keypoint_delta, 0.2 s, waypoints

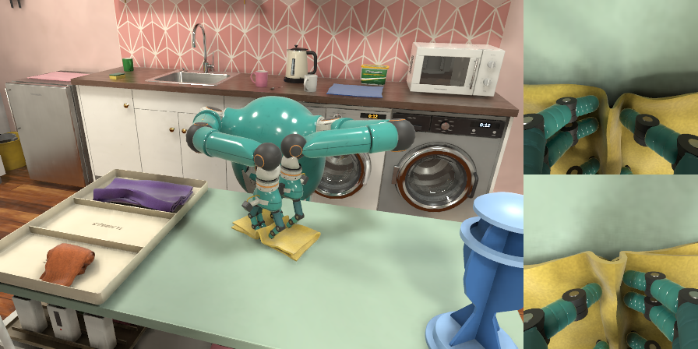R 21 588 919, 1 100 7, -71 -4 70, 19, tips 0 -17 142, 12 19 144, -12 20 145. L 74 588 976, -7 100 -1, 70 4 -71, 19, tips 0 17 142, 12 -19 144, -12 -19 145. Base. Camera 1408, 0 41 91, 100 -1 0

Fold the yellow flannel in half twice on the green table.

R504502496506500494494500506t500496502i500501502m500501501 L507502495504501496492499508t500504502i500499501m500499501 B500500500
